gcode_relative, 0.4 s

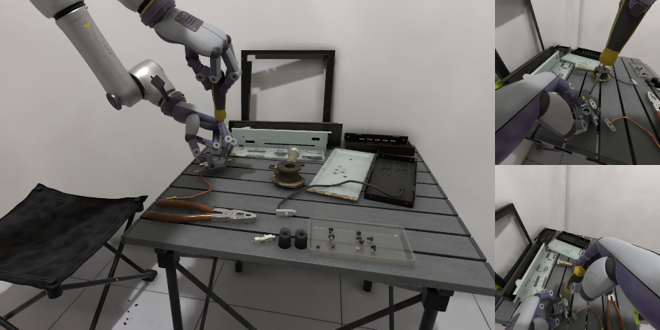R 583 14 201, 39 19 -90, 39 -92 -2, 18, tips 13 34 136, 24 69 138, 5 69 138, -11 28 71. L 602 62 23, -30 -55 -78, -88 48 0, 30, tips 17 -29 136, 24 -73 137, 5 -78 137, -11 -28 70. Camera 145 -487 320, 66 63 -40, 69 -72 -1

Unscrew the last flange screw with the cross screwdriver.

T1 G91 G1 X-1.7 Y1.1 Z0.1 A2.0 B4.2 C-33.0 S3.6
T2 G91 G1 X0.0 Y0.0 Z0.0 A0.0 B0.0 C0.0 S15.2
T2 M100 (middle) 0.0 0.0 0.9
